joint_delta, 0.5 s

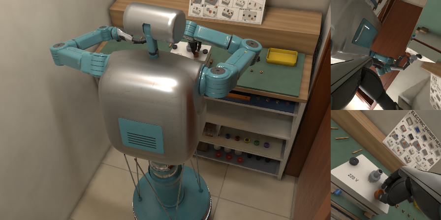R joints 85 20 -75 114 42 -105 86, 495 -41 954, 0 0 -100, 100 -9 0, 15, tips 16 32 124, 21 62 125, 4 60 125. L joints 62 73 -65 97 -1 66 -27, 486 222 1049, 62 -75 21, 75 65 12, 96, tips 15 22 118, 21 -116 118, 4 -117 120. Torso joints 255. Base. Camera -766 -414 1984, 60 28 -74, 32 -94 -10

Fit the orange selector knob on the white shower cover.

R500500500500500500500487t499507500i501493500m500492500 Lt500499500i500499500m500499499 B500500500
